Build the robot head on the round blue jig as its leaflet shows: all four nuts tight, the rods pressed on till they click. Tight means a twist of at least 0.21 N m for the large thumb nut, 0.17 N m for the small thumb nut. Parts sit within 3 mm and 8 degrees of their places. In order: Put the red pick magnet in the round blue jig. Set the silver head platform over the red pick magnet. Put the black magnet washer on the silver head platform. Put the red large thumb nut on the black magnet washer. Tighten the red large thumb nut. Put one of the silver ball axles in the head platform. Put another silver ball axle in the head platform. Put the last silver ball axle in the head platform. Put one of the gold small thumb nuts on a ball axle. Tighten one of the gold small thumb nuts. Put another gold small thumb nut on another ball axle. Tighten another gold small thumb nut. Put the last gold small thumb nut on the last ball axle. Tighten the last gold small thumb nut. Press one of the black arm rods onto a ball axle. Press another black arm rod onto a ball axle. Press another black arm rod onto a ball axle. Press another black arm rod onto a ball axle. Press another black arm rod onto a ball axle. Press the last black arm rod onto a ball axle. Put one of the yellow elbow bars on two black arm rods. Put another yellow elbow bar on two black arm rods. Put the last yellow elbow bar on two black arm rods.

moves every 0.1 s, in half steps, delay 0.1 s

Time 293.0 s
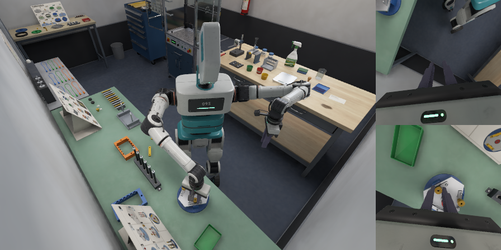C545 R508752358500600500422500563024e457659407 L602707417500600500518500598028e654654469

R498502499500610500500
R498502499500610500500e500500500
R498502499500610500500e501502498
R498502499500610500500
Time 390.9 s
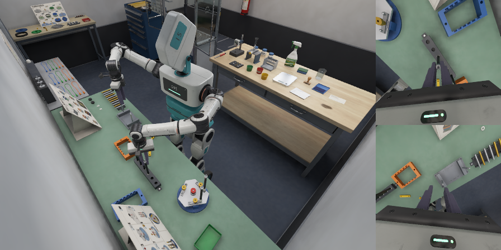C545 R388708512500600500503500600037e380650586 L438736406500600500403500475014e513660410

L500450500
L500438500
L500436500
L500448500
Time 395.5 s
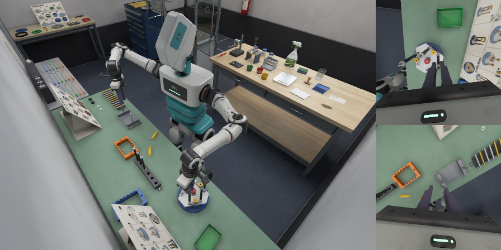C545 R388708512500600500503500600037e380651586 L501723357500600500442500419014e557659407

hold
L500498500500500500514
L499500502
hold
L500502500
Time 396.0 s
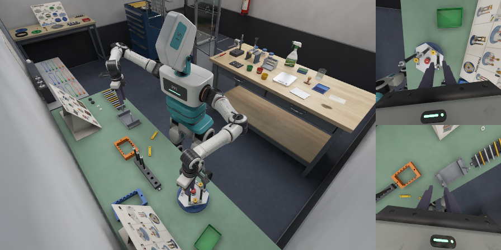C545 R388708512500600500503500600037e380651586 L501723357500600500442500418028e557659407

hold
hold
L500500500
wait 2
L500474500
L499448502500502500500
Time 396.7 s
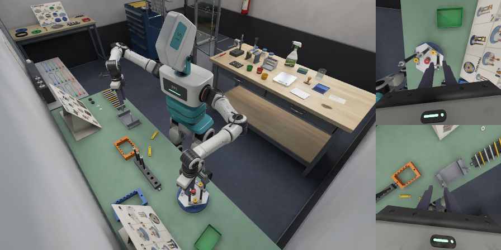C545 R388708512500600500503500600037e380651586 L501723357500600500442500418028e556659408

L485428511500506500500
L468428526500508500500
L440452548500514500500
L419482567501520498500e464478501
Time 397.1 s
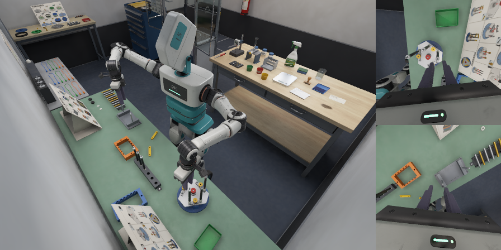C545 R388708512500600500503500600037e380651586 L494708363499600500437499423028e552653408

L412504574501524498500e460482501
L410514573500526500500
L412520574500528500500
L410520576502528501500
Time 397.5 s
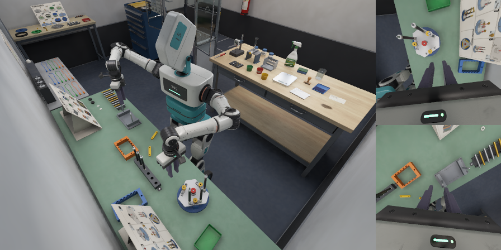C545 R388708512500600500503500600037e380651586 L476709377500600499424500434028e542651408

L412520574502530501500
L410520573502530501500
L410520573502528501500e429494510
L411520571500526503500
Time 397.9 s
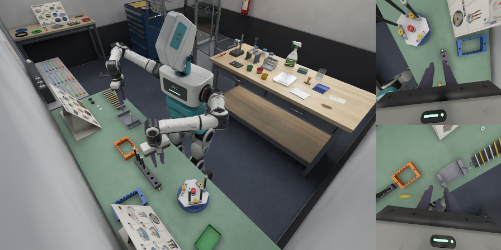C545 R388708512500600500503500600037e380650586 L457714393501600500412501453028e527650409

L417522571499524502500
L420524566500522500500
L432524557502518501500
L445526544500514503500
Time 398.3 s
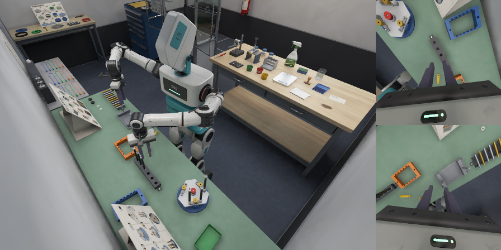C545 R388708512500600500503500600037e380650586 L438719408501600500405501469028e512652413

L464526529499508502500
L481524516500506500500
L491514506
L496506502
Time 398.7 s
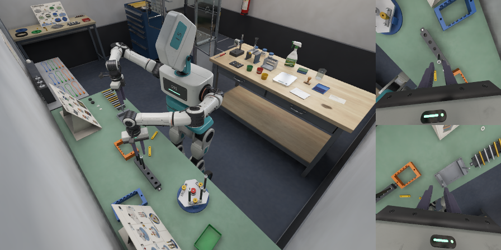C545 R388708512500600500503500600037e380650586 L432724414501600500403501475028e506654415

hold
hold
hold
L501516498
L501532498
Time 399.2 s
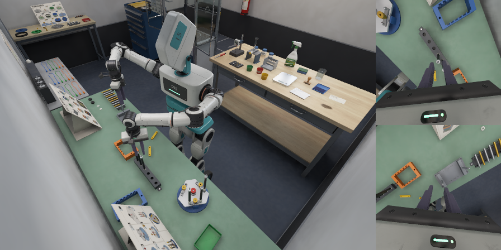C545 R388708512500600500503500600037e380650586 L431725414500600500403500475028e506655414

L500544500
L499544502
L500536500
L500526500
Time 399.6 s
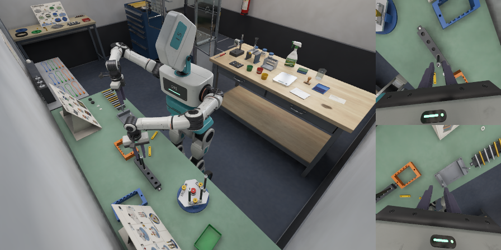C545 R388708512500600500503500600037e380650586 L431734414500600500403500475028e506659413

hold
L500504500
hold
L500500500500500500472
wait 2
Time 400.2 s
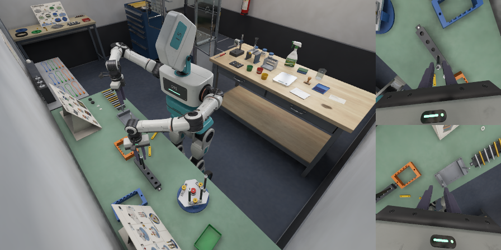C545 R388708512500600500503500600037e380650586 L431736414500600500403500475028e506660413

hold
hold
hold
L500490500e503490502
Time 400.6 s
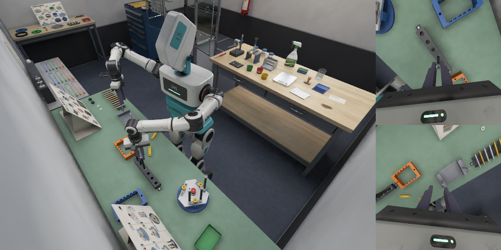C545 R388708512500600500503500600037e380650586 L431736414500600500403500475014e506660413

L500470500e506478505
L500450500
L500436500
L500436500
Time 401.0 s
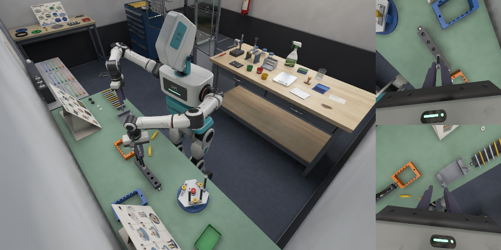C545 R388708512500600500503500600037e380650586 L431727414500600500403500475014e506655414

L500448500
L502468501
L500486500
hold
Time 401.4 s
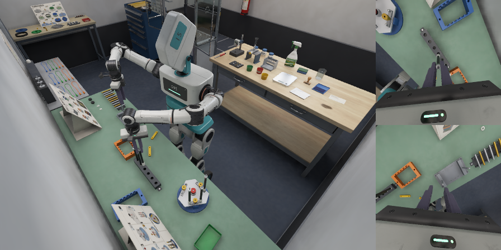C545 R388708512500600500503500600037e380651586 L432719414500600500403500475014e506652415

hold
hold
L526498492500496500500
L556494481500492500500
L584490469502488501500
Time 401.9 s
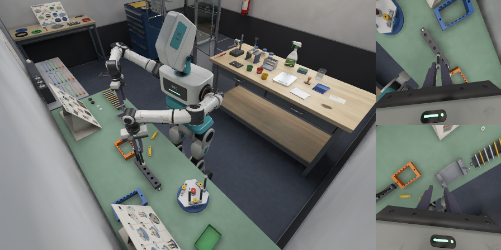C545 R388708512500600500503500600037e380651586 L435719413500600500404500473014e512651413

L602490465500484500500
L611488462501478498500e608492480
L615488460501476498500e610494488
L618488460501476498500e612502495
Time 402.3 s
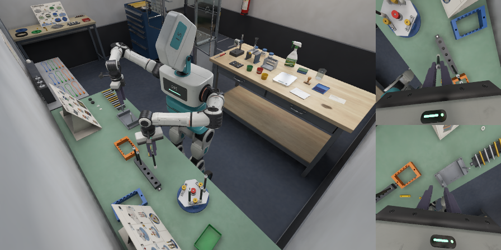C545 R388708512500600500503500600037e380651586 L457716405499600500408499460014e536650408

L620488461501474498500
L618486460501474498500
L618488460500474497500
L617490459500476497500
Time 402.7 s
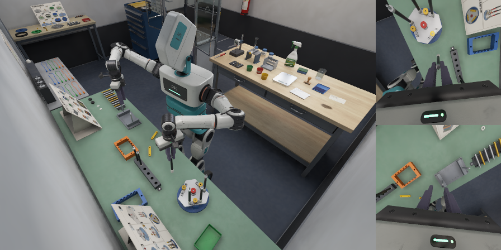C545 R388708512500600500503500600037e380651586 L483713396498600500417499444014e560654410

L613494461500480497500
L596500466501484498500
L579506473501488498500e552522520
L554512480500490497500
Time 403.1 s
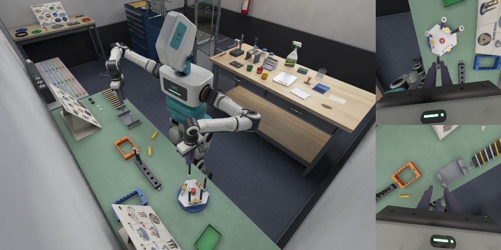C545 R388708512500600500503500600037e380651586 L507713388499600500427499432014e577661415

L531516488
L515512493500498497500
hold
L500500500
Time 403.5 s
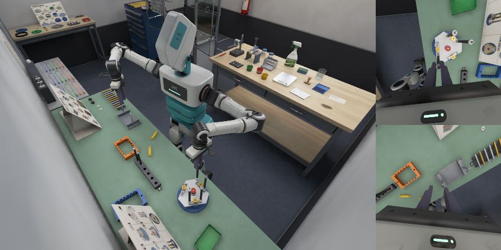C545 R388708512500600500503500600037e380651586 L512716386500600500429500430014e579663416

hold
hold
L500510500
L502520501
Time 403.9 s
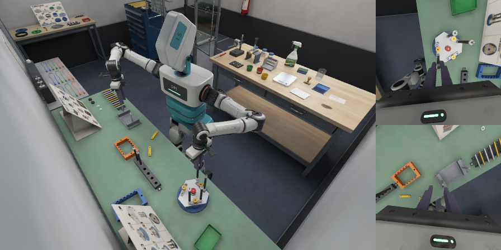C545 R388708512500600500503500600037e380651586 L512716387500600500428500430014e579663416

L503524500
L501522498
L500518500
L500516500
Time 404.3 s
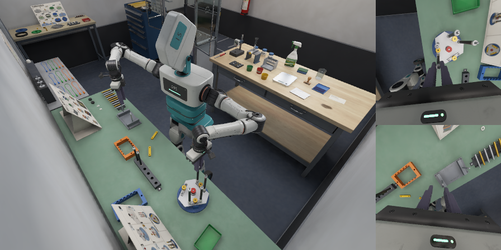C545 R388708512500600500503500600037e380651586 L512721386500600500429500430014e580664416

L500514500
L500514500
L500514500
L500514500
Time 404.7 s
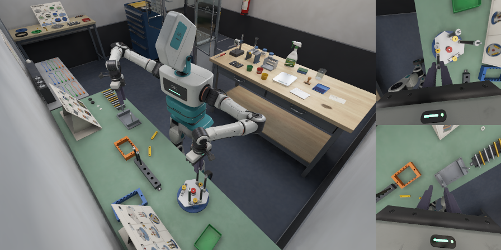C545 R388708512500600500503500600037e380651586 L512723386500600500428500430014e580665416

L502514501
L502512501
L502506501
L502498501
hold
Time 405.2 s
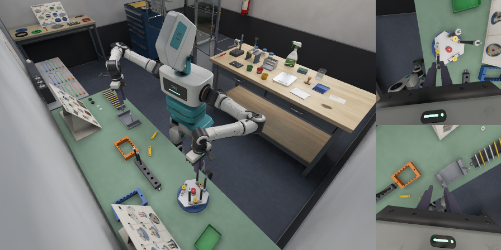C545 R388708512500600500503500600037e380651586 L512723386500600500428500430014e580665416

L502496501
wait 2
L500500500500500500515
hold
L500502500
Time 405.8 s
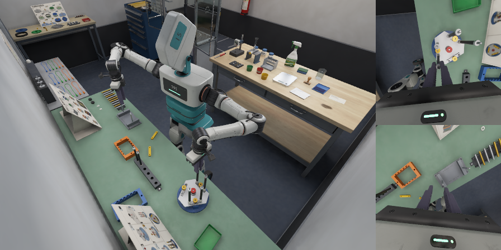C545 R388708512500600500503500600037e380651586 L512723386500600500428499430014e581665416

hold
hold
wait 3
L500472500
L496444502
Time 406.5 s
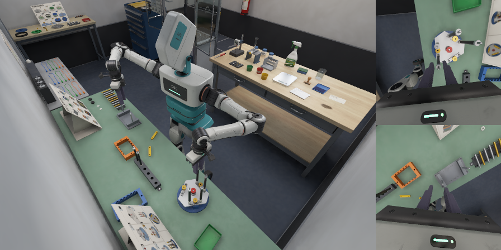C545 R388708512500600500503500600037e380651586 L512722386500600500429500430029e580665416

L479428509500504500500e477466494
L457428518501506498500e459454488
L426452530501510498500e441454482
L399484540500516500500e425460478
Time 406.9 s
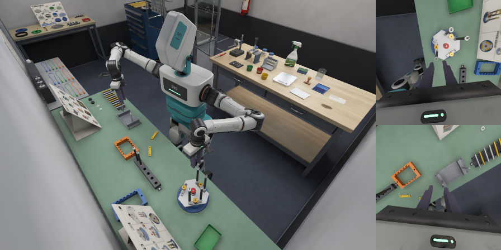C545 R388708512500600500503500600037e380651586 L505708389500600500426500432029e572656414

L388506545500518500500e415466478
L387516547500520500500e410472481
L387520547502520501500e406478486
L387520547500522503500
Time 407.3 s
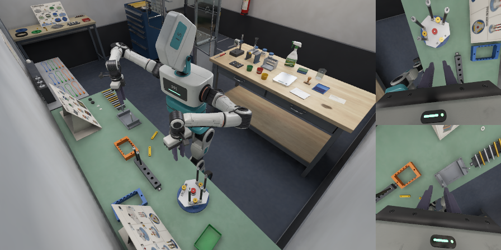C545 R388708512500600500503500600037e380651586 L481709399501600500417501444029e552650409

L388520545500522503500
L388520545500522503500
L387520547500522503500
L388522545499520502500e393498518
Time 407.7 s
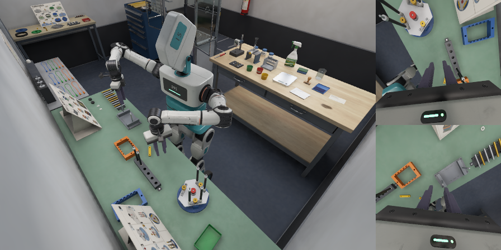C545 R388708512500600500503500600037e380651586 L454714410501600500409501460029e528649410

L389522543499520502500
L396524541500518503500
L413526535500514503500
L431528527499510502500
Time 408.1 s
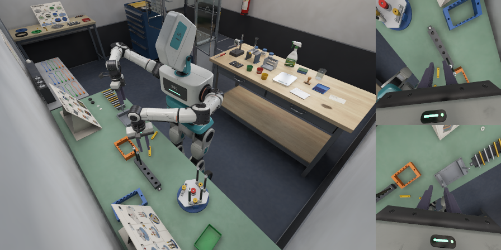C545 R388708512500600500503500600037e380651586 L434719418501600501404501471029e506651416

L453528518499506502500
L471526509499504502500
L488514503
L497504500
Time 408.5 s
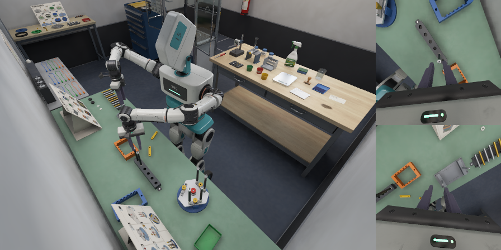C545 R388708512500600500503500600037e380651586 L425724422501600500403501475029e499654419

hold
hold
hold
L500516497
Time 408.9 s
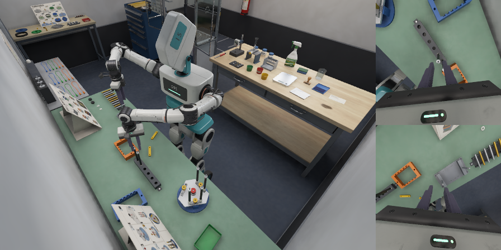C545 R388708512500600500503500600037e380651586 L425724422500600500403500475029e499654419

L501534496
L501546498
L500546500
L500536500
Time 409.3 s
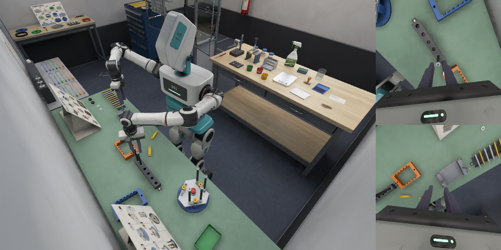C545 R388708512500600500503500600037e380651586 L425733422500600500403500475029e499658417

L500524500
L501514498
hold
hold
